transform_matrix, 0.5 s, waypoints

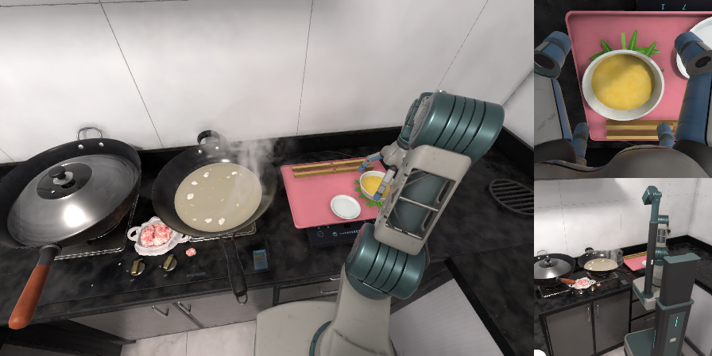R 568 -232 137, 0 0 -100, 57 82 0, 160, tips 0 -89 158, 89 0 158, 0 89 157, -89 0 157. Base. Head 2 49. Camera 18 165 756, 66 2 -75, 3 -100 0
matrix: -0.821 0.571 -0.001 0.568 0.571 0.821 0.001 -0.232 0.002 0.000 -1.000 0.137; gripper: 0.160; thumb: 0.000 -0.089 0.158; index: 0.089 0.000 0.158; middle: 0.000 0.089 0.157; ring: -0.089 0.000 0.157
base: 0.000 0.000 0.000
head: 0.030 0.849

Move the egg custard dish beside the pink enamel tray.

matrix: -0.821 0.571 -0.001 0.588 0.571 0.821 0.001 -0.229 0.002 0.000 -1.000 0.100; gripper: 0.148; thumb: 0.000 -0.083 0.159; index: 0.080 0.000 0.160; middle: 0.000 0.079 0.159; ring: -0.080 0.000 0.160
base: 0.000 0.000 0.001
head: 0.032 0.848
